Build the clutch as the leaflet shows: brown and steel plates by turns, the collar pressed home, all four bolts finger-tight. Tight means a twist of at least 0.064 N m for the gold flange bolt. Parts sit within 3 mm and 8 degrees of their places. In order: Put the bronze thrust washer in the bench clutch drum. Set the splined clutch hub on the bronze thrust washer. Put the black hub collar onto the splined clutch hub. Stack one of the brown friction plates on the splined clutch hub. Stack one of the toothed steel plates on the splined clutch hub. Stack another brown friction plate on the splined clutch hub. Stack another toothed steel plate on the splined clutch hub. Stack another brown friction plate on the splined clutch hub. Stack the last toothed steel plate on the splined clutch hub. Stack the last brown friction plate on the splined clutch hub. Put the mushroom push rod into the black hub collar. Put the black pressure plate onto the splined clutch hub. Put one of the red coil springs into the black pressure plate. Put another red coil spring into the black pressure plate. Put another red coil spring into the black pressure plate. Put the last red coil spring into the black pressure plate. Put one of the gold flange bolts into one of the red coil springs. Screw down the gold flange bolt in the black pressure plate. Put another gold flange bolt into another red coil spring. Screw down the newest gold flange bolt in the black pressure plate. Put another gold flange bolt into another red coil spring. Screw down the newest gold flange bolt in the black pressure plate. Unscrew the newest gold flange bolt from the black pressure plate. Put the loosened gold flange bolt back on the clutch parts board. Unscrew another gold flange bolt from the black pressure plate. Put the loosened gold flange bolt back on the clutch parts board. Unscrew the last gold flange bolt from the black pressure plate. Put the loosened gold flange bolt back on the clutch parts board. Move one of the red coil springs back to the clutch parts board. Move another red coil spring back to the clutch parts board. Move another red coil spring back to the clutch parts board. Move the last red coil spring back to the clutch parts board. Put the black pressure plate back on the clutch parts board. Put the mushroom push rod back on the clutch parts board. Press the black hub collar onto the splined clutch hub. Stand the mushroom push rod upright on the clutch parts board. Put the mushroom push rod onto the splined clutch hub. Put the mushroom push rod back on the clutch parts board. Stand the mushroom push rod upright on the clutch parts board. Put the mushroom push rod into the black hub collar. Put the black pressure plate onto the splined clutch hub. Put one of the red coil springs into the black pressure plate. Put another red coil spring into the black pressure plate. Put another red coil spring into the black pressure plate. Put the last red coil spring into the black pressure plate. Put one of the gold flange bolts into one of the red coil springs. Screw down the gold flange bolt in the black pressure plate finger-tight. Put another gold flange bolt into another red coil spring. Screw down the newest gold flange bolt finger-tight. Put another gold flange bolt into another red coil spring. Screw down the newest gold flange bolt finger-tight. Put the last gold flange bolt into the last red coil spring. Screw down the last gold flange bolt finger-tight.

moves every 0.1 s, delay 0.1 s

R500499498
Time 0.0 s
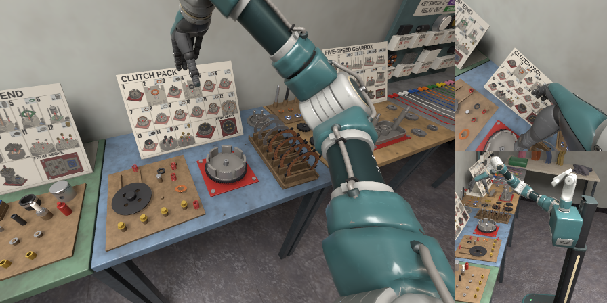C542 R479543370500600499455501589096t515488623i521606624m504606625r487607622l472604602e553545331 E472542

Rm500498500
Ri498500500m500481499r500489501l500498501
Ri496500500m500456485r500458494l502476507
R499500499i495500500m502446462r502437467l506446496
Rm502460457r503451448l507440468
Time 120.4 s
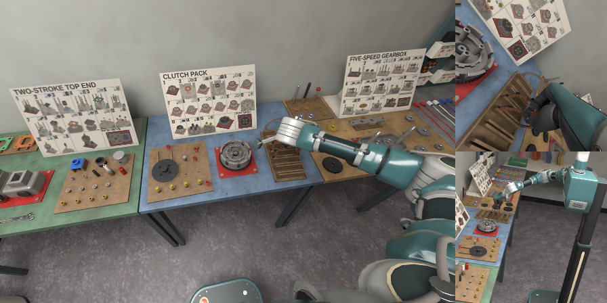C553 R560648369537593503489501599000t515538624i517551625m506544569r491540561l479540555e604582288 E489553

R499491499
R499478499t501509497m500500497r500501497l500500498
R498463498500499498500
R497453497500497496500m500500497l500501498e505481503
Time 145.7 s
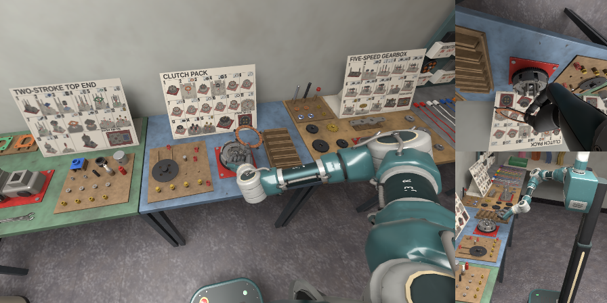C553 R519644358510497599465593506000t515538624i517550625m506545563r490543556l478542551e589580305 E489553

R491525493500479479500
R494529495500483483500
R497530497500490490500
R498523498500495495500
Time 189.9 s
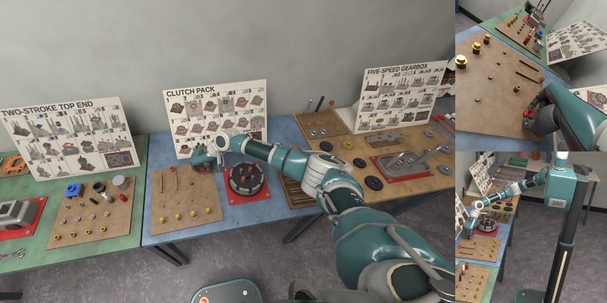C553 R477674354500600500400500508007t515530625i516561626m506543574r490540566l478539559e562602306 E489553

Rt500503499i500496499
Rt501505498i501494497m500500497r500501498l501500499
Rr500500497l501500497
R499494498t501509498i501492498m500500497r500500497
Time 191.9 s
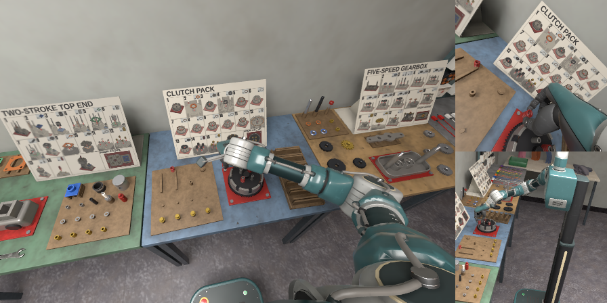C553 R501652350499600500479499598005t515532625i516559626m506544568r490541560l479540554e583605292 E489553

R517493495499529499500
R517494496499529499500
R517496496499529500500
R517501495500528500500
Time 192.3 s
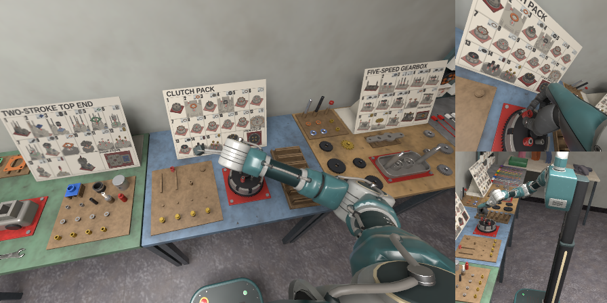C553 R510649349499600500527500596005t515532625i516559626m506544568r490541560l479540554e579610290 E489553

R517509495499528499500e489509497
R512511496499521499500
R505507498500510499500
hold
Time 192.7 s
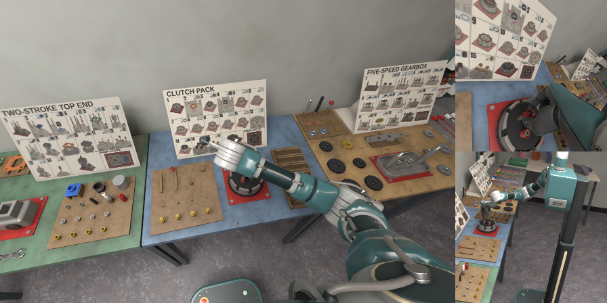C553 R516652347499600501558500581005t515532625i516559626m506544568r490541560l479540554e575613289 E489553

hold
hold
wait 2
R499501499
R499504500
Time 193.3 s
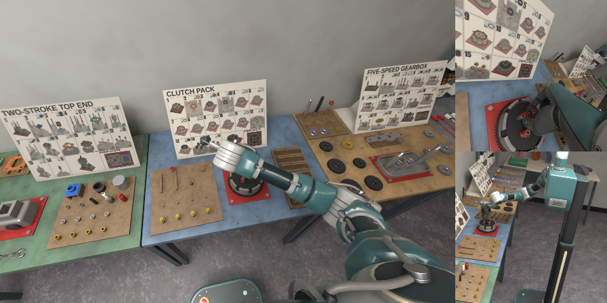C553 R517653347500600500559500581005t515532625i516559626m506544568r490541560l479540554e575613289 E489553

R499505499
R499505499
R499505499
R499505499
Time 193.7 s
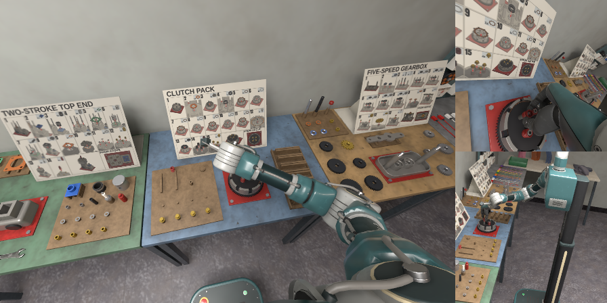C553 R516655348500600500559500581005t515532625i516559626m506544568r490541560l479540554e575614288 E489553

R500505499
R500505499
R499505499
R499505499
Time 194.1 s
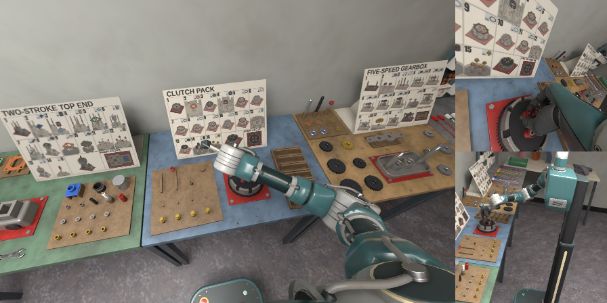C553 R517657348500600500559500581005t515532625i516559626m506544568r490541560l479540554e575615287 E489553

R499505499
R499505499
R499505499
R499504499
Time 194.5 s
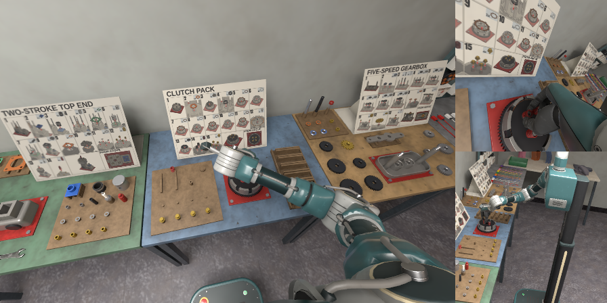C553 R516660348500600500559500581005t515532625i516559626m506544568r490541560l479540554e574615287 E489553

R499502499
hold
hold
Rt501506499i501494498
Rt500502500i500498500
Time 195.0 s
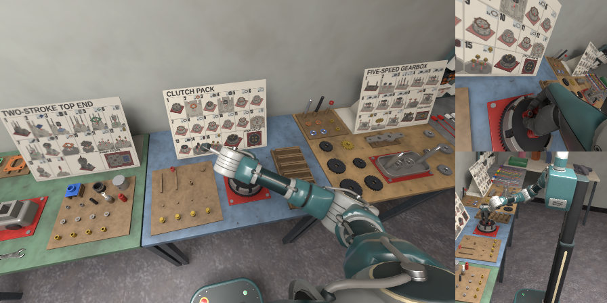C553 R516661348500600500559500581005t515531625i516559626m506544568r490541560l479540554e574616287 E489553

R500498499t500499500i500501500
R500496499t500499500i500501500
R499493499t500498499i500502499
R496490499t500498500i499503500
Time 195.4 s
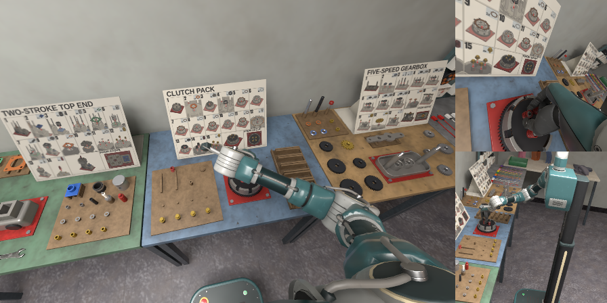C553 R517659348500600500559500581007t514530625i516560626m506544568r490541560l479540554e574615287 E489553

R482486501500497500500t500495500i499507500m500500501r500500501l500500501
R467484503499494500500i499507500m500500502r500500502l500500502e478498516
R454491505499492500500t501498499i500505499m500499504r500500503l500499503e468499518
R449500506500493500500r499500503e462501516
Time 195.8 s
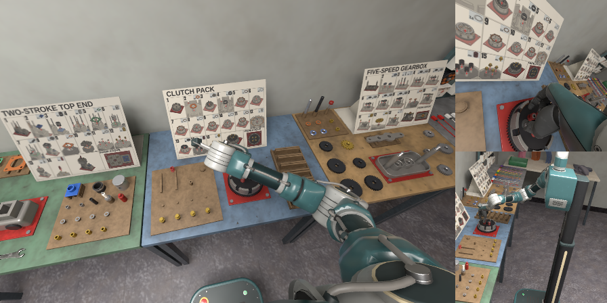C553 R507654349500600500554500584015t514525625i515567626m506544569r490541562l478540556e569615291 E489553

R448504506501493500500m500500502l501499502e459501513
R448504506500493500500m500500502r500500502l500500502e458499511
R448504506500493500500r500500502e457497509
R448504506501493500500i500499500m500501502l500500501e457496508
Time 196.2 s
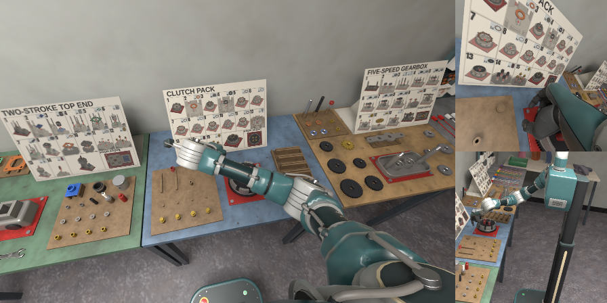C553 R482656353500600499544501590015t515526624i515568625m506543573r490541565l478539559e547615298 E489553

R448505506501492500500m500501501e457494507
R448505506500492500500e456492505
R448504506500493500500e455489503
R449506505501493501500e457484505
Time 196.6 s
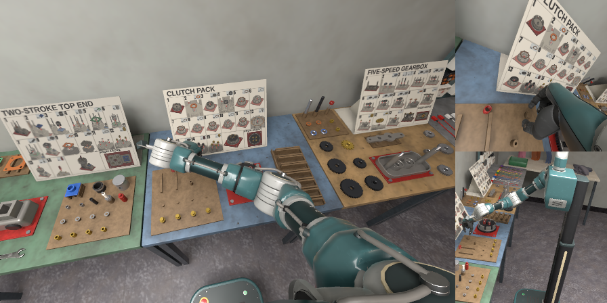C553 R460659356501600499534501594015t515526624i515567625m506544574r490541566l478539559e528611300 E489553

R456511504501493501500e464480507
R467515504500493500500e471481506
R482510502e484488503
R495503500
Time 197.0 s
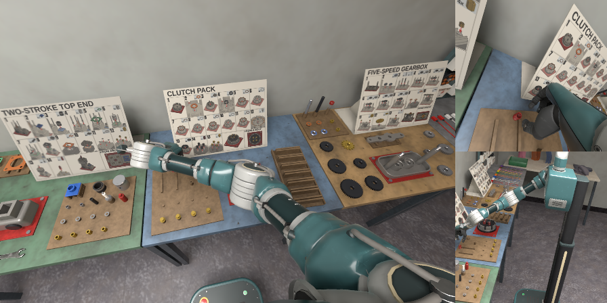C553 R446663359501600499525501597015t515526624i515567625m506544574r490541566l478539559e518605302 E489553

R501500499501500501500
hold
hold
hold
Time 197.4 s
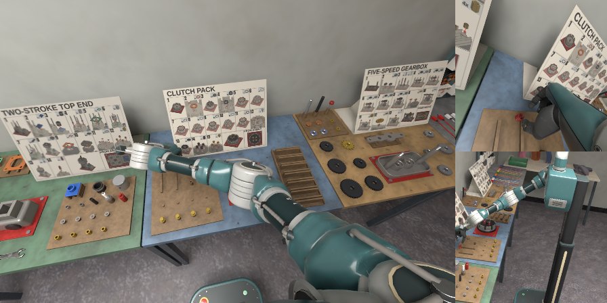C553 R446664359500600500525500597015t515526624i515567625m506544574r490541566l478539559e516604303 E489553

hold
R500513499e496496501
R499526500e492494501
R500525500e492494501
R500517499e494498499
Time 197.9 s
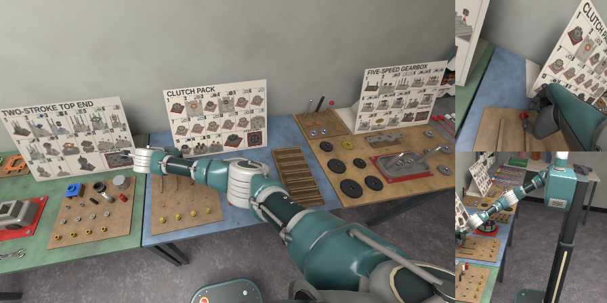C553 R446672359500600500525500597015t515526624i515567625m506544574r490541566l478539559e514602303 E489553

R500508499
hold
hold
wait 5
Rt500503500i500495500
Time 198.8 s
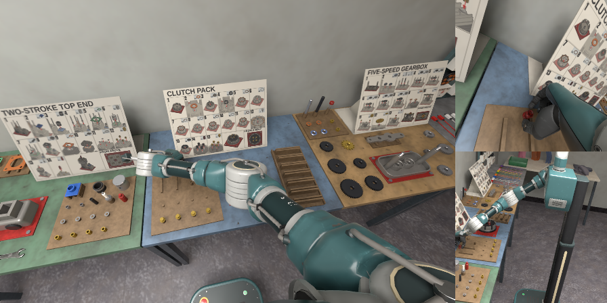C553 R446674359500600500525500597015t515526624i515567625m506544574r490541566l478539559e514602302 E489553

hold
Rt500503500i500495500
Rt500503500i501495500
Ri501495500
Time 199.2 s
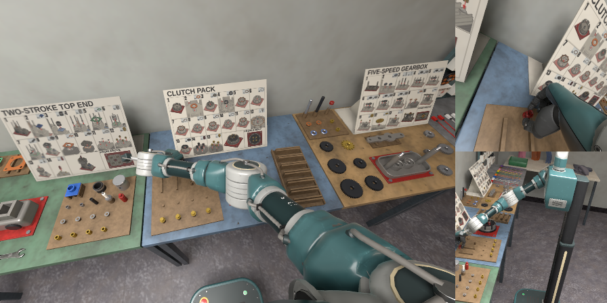C553 R446674359500600500525500597009t515529624i515562625m506544574r490541566l478539559e514602302 E489553

Rt500503500i501495500
Rt500499500i500499499
Rt500504499i500495498m500500499r500500499l501500499
R501494499m500500497r500500497l501500497
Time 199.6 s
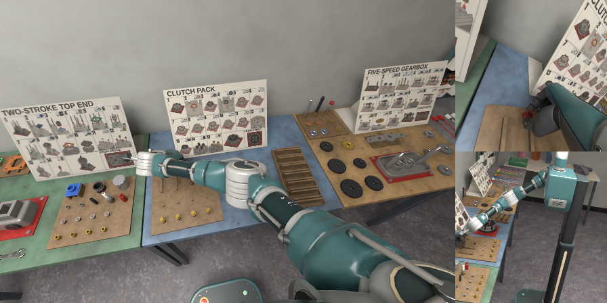C553 R446674359500600500525500597007t515529624i516559625m506544574r490541566l478539559e514602303 E489553

R501482499t500505499e506490511
R509472497500501500500m500500497r500500497l500500497e518486517
R523467494500503500500t501505499m500500497r500500497l500501498e532490518
R538468491500505500500m500500497r500501498e544495515
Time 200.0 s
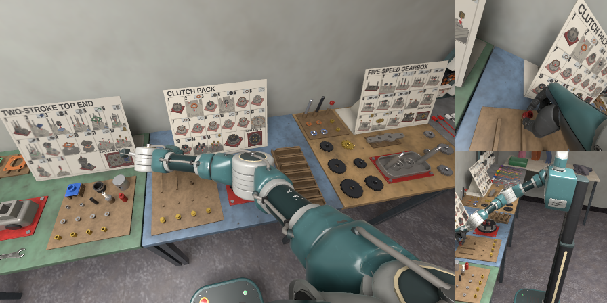C553 R450664358500600500527500596006t515530624i516558625m507544570r490541561l479539556e522599308 E489553

R547473489499506500500e549498512
R551479488499506500500e550499507
R551482488500507500500e549499503
R552483488500507500500e547498500
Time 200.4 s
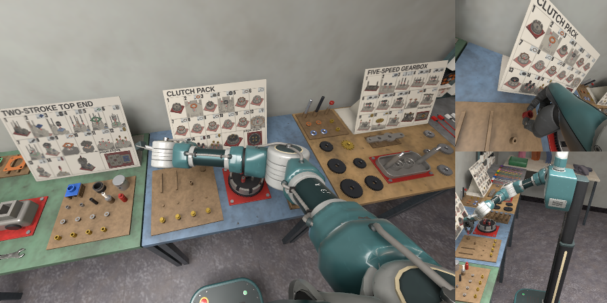C553 R471654353499600500536500593006t515530624i516558625m507544568r490541561l479540555e543598311 E489553

R552484488499507499500e547497498
R553487488499507499500e546496495
R553491488499507499500e547496491
R554494487500507500500e547496488
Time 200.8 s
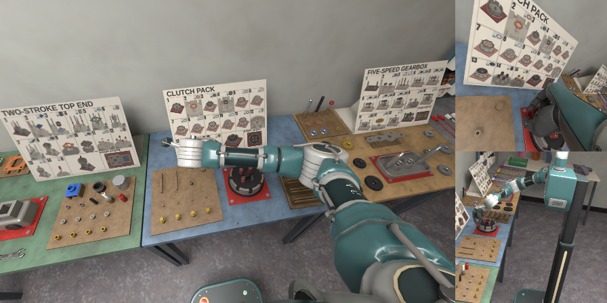C553 R493649348500600500545500589006t515530624i516558625m507544568r490541561l479540555e564597309 E489553

R554496487500507500500e547494485
R554499487499507499500e545493482
R552502488499507499500e543492480
R546508489500506500500e538492480
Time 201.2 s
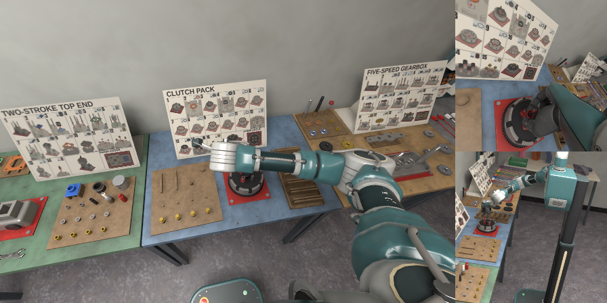C553 R514648343500600500553500585006t515530624i516558625m507544568r490541561l479540555e579595303 E489553

R536514492500505500500
R522514494
R509507497500502499500
hold
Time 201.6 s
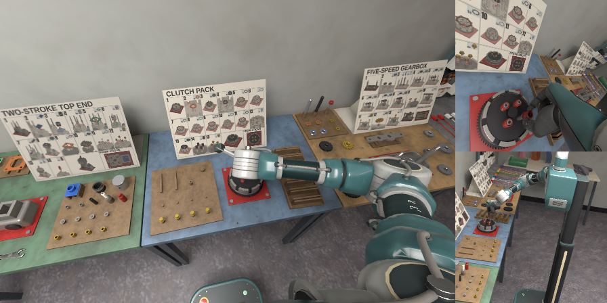C553 R527653340499600500558501582006t515530624i516558625m507544568r490541561l479540555e591592296 E489553

hold
hold
hold
R499500500499500499500
R498502500498500498500
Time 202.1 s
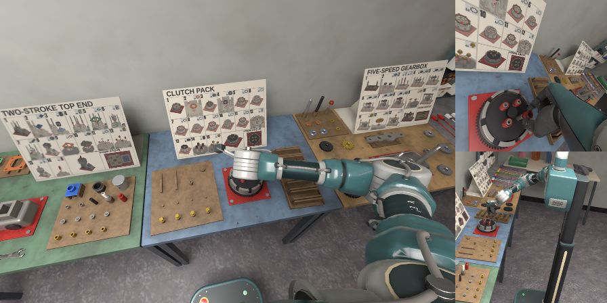C553 R527653340500600499558500581006t515530624i516558625m507544568r490541561l479540555e591593296 E489553

R497504500498500498500
R498505500
R499505499500500499500
R500505499
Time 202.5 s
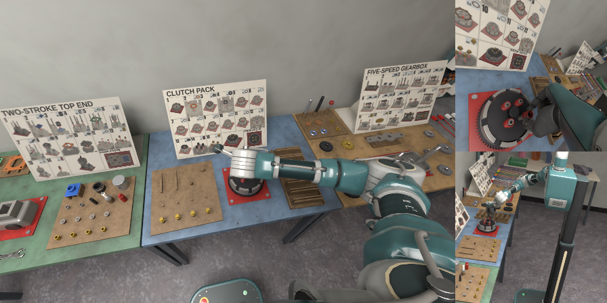C553 R527655341502600497559501581006t515530624i516558625m507544568r490541561l479540555e589594297 E489553

R499505499
R499505499
R499505499
R499505499
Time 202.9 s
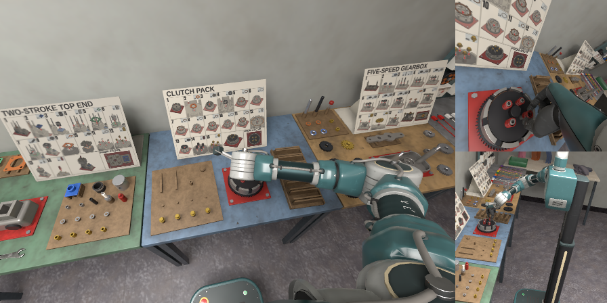C553 R527657341503600497558501581006t515530624i516558625m507544568r490541561l479540555e589595296 E489553

R499504498
R499504498
R499505499
R499505499
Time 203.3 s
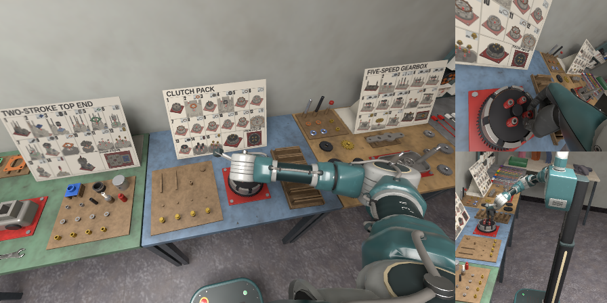C553 R527660340503600497559501581006t515530624i516558625m507544568r490541561l479540555e588596296 E489553

R499504499
hold
hold
hold
R500499499
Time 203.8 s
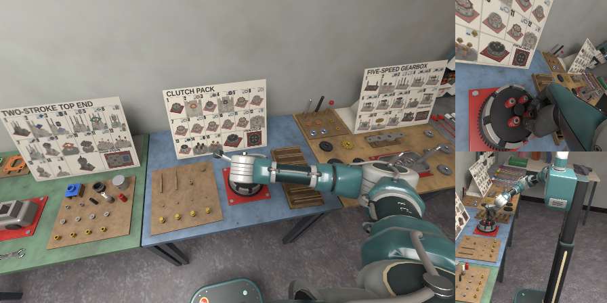C553 R527661340503600497558501581006t515530624i516558625m507544568r490541561l479540555e588596296 E489553

Rt500504499i500498500m500500499r500500499l500500499
Rt500501500i500499500l500500499
R499498499t500499500i500500499m500500501r500500501l500500501
R499497499t500498500i500501499m500500501r500500501l500500501
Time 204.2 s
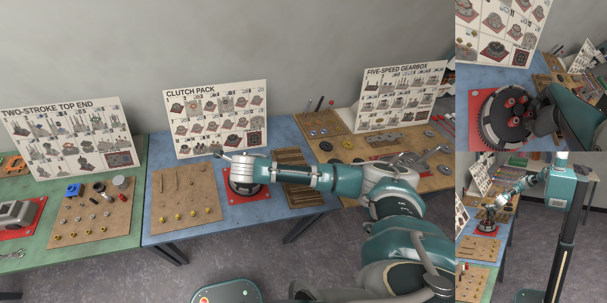C553 R527661340503600497558501581007t515530624i516559626m507544568r490541560l478540554e588596296 E489553

R499496499t500498500i500502500
R499494499t500498500i499503500
R499490498500498500500t500498500i499505500
R495486496500488500500t500499500i499505500m500500502r500500502l500500502
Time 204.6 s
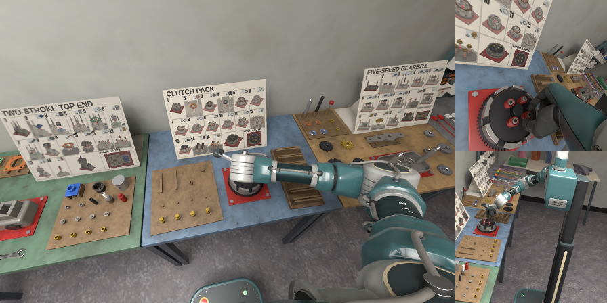C553 R527659340503600497558501581010t515527624i516561625m507544569r490541561l478540555e589595296 E489553

R490485493500477500500t500501500e515484499
R486489489500472500500t500501500m500500502r500500502e515484498
R483494487500471500500i500501500m499500502r500500502l501500502e513488496
R480499486500471501500m499500502r500500502e511491496
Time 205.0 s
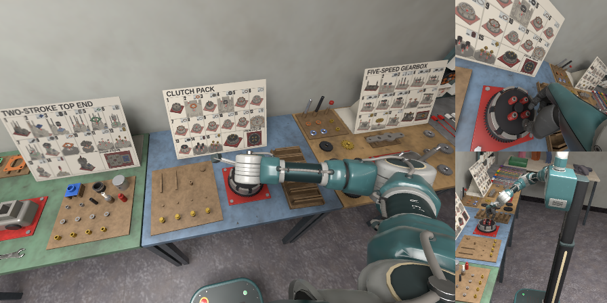C553 R522654337503600498528501596012t515528624i515565625m507544571r490541563l478540557e594590295 E489553

R480501486500471501500m500500502
R480502485499471501500m500500502r500499501l500499501
R480502486499471500500r500499501
R479502485500471501500
